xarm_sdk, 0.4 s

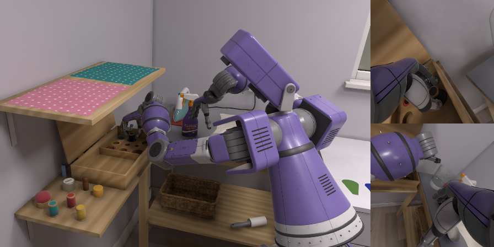R 413 76 183, 0 0 -100, 100 0 0, 96, tips 15 -12 123, 21 106 124, 4 106 125, -13 107 122. L 687 256 53, 6 4 -100, -78 -62 -7, 34, tips 16 -22 125, 24 -71 126, 7 -71 126, -10 -40 63. Base. Camera -486 836 676, 73 -56 -40, -58 -81 6
right.set_servo_cartesian([413.3, 75.6, 183.1, 180.0, 0.0, 90.0])
right.set_gripper_position(850)
right.move_thumb(14.9, -11.9, 123.1)
right.move_index(21.1, 105.6, 124.2)
right.move_middle(3.9, 106.2, 125.3)
right.move_ring(-12.6, 106.7, 121.6)
left.set_servo_cartesian([686.7, 256.1, 53.1, -175.8, -0.2, -51.5])
left.set_gripper_position(304)
left.move_thumb(15.7, -21.9, 124.8)
left.move_index(24.2, -71.2, 125.6)
left.move_middle(6.6, -71.3, 125.7)
left.move_ring(-9.8, -39.8, 62.7)
base.move(0.0, 0.0, 0.0)

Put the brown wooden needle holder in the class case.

left.set_servo_cartesian([686.7, 256.1, 56.1, -175.8, -0.2, -51.5])
left.move_thumb(14.8, -22.5, 124.8)
left.move_index(23.4, -71.2, 125.6)
left.move_middle(6.6, -71.4, 125.7)
left.move_ring(-9.8, -40.1, 65.8)
base.move(0.1, -0.1, 0.0)
